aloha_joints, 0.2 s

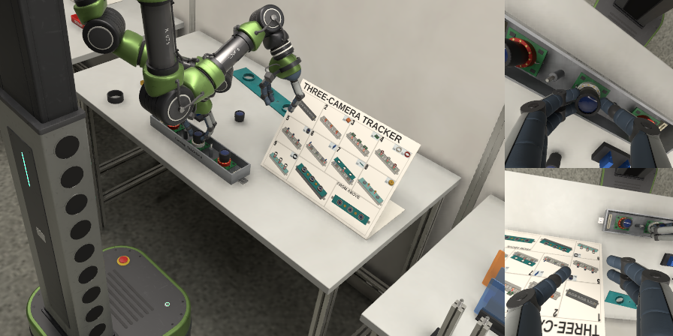R joints 0 -3 118 -40 -101 -116, 444 -292 271, 0 0 -100, -22 97 0, 51, tips 0 -35 145, 12 34 146, -12 34 147. L joints -46 13 64 -11 -114 -18, 360 -42 61, 0 -2 -100, -46 89 -2, 27, tips 0 22 145, 12 -21 147, -12 -22 146. Torso joints 816. Base. Camera -598 -1138 1123, 58 51 -63, 71 -70 8
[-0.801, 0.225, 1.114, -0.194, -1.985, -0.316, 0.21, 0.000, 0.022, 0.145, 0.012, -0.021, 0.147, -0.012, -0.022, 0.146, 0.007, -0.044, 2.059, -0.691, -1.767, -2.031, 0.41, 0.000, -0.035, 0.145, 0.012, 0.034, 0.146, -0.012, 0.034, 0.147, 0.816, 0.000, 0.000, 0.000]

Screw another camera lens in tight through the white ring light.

[-0.893, 0.167, 1.186, -0.526, -1.818, -0.863, 0.09, 0.000, 0.013, 0.143, 0.012, -0.013, 0.144, -0.012, -0.015, 0.145, 0.007, -0.044, 2.059, -0.691, -1.767, -2.031, 0.41, 0.000, -0.035, 0.145, 0.012, 0.034, 0.146, -0.012, 0.034, 0.147, 0.816, 0.000, 0.000, 0.000]
